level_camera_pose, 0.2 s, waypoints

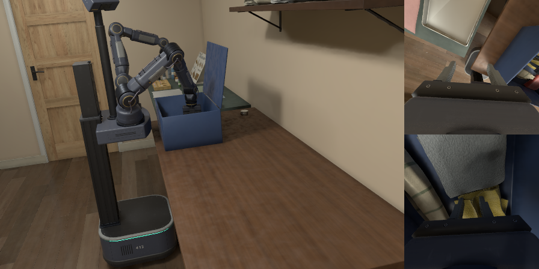R -109 677 2113, 0 100 0, 100 0 5, 35. L -278 424 2471, 0 100 0, 54 0 -84, 75. Base. Camera 711, -3 33 94, 100 8 0
R473669778500600500600500505035 L431606868500600500554500416075 B500500500

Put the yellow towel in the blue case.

R473670778
